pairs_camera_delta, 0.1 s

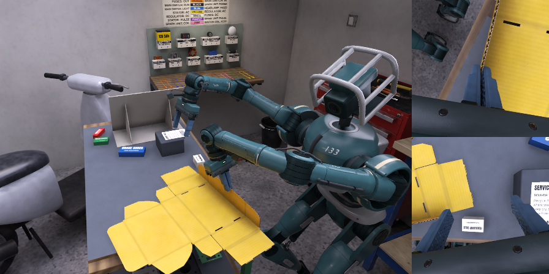R -104 -33 1210, -29 91 29, -56 -41 72, 84. L 80 180 1044, 29 91 31, -80 41 -44, 3. Base. Camera 1596, 1 -87 -49

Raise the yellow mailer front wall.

R: position x=+0 y=+0 z=-1 | L: position x=-5 y=+6 z=-2 rotation rx=+4.4 ry=+2.2 rz=-4.9 grip=-2
